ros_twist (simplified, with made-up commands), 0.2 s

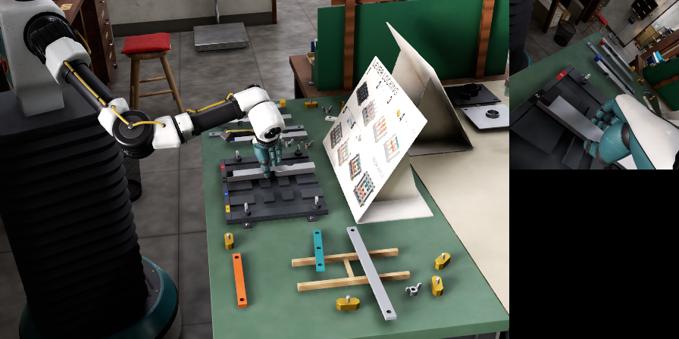R 443 -496 35, 8 -5 -100, 36 93 -1, 24, tips 14 29 124, 19 67 125, 4 67 125, -13 67 122, -28 63 109. Base. Camera -228 -1739 877, 39 77 -51, 87 -48 -5

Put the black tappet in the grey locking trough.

twist: {linear: {x: -0.001, y: -0.008, z: -0.010}, angular: {x: 0.00, y: 0.00, z: 0.00}}
gripper: {position: 0.008}
thumb: {thumb_x: 0.000, thumb_y: 0.000, thumb_z: 0.000}
index: {index_x: 0.000, index_y: 0.000, index_z: 0.000}
middle: {middle_x: 0.000, middle_y: 0.000, middle_z: 0.000}
ring: {ring_x: 0.000, ring_y: 0.000, ring_z: 0.000}
little: {little_x: 0.000, little_y: 0.000, little_z: 0.000}
cmd_vel: {linear: {x: 0.000, y: 0.000}, angular: {z: 0.00}}
